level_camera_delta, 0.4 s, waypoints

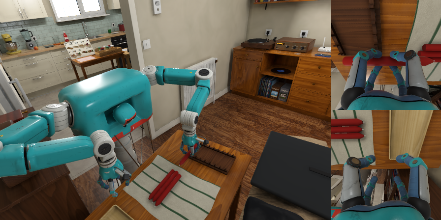R -246 590 449, 0 100 0, -99 0 -12, 63, tips 0 -38 123, 38 0 123, 0 38 123, -38 0 123. L 66 688 697, 0 100 1, 13 1 -99, 28, tips 0 21 122, 21 0 122, 0 -21 122, -21 0 122. Base. Camera 758, -5 51 86, 100 10 0

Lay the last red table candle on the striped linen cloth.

R500500500500500500501t500500500i500500501m500500501r500500501 L400497379500501499485t500494497i489500495m500509496r510500496 B500500500
